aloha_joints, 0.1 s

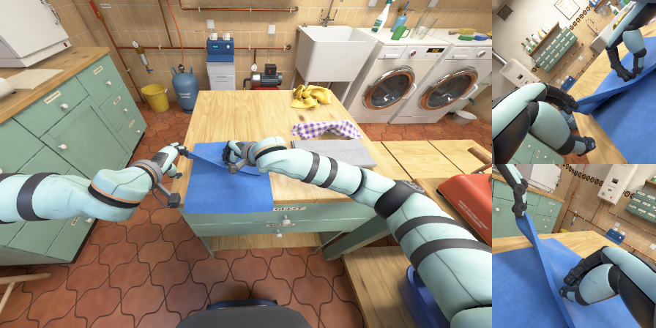R joints 71 39 -54 107 52 -69 90, 573 35 840, 9 43 -90, 94 27 23, 4, tips 14 32 105, 18 49 105, 4 48 105. L joints 85 77 -79 139 38 -81 117, 528 158 882, 44 -8 -90, -88 17 -44, 48, tips 12 -10 104, 19 -70 105, 3 -72 105. Torso joints 140. Base. Head -3 34. Camera 221 -4 1242, 64 -4 -77, -5 -100 1
[1.491, 1.341, -1.375, 2.430, 0.670, -1.415, 2.042, 0.60, 0.012, -0.010, 0.104, 0.019, -0.070, 0.105, 0.003, -0.072, 0.105, 1.240, 0.672, -0.939, 1.867, 0.909, -1.199, 1.562, 0.05, 0.014, 0.032, 0.105, 0.018, 0.049, 0.105, 0.004, 0.048, 0.105, 0.140, 0.000, 0.000, 0.000, -0.052, 0.600]

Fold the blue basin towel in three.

[1.517, 1.387, -1.370, 2.435, 0.717, -1.352, 1.982, 0.65, 0.012, -0.008, 0.104, 0.017, -0.074, 0.105, 0.004, -0.073, 0.105, 1.239, 0.673, -0.940, 1.866, 0.908, -1.199, 1.561, 0.10, 0.011, 0.027, 0.105, 0.018, 0.048, 0.105, 0.003, 0.048, 0.105, 0.140, 0.000, 0.000, 0.000, -0.052, 0.602]
